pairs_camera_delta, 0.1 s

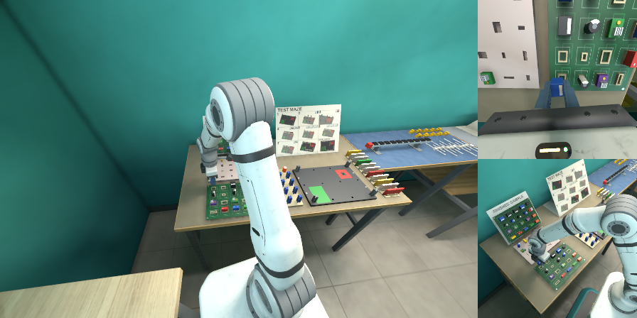R -126 107 785, 0 75 66, 22 65 -73, 21. Camera 1470, 0 -75 -67

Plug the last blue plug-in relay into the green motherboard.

position x=-2 y=+13 z=-3 rotation rx=+0.1 ry=+4.6 rz=+4.1 grip=-20
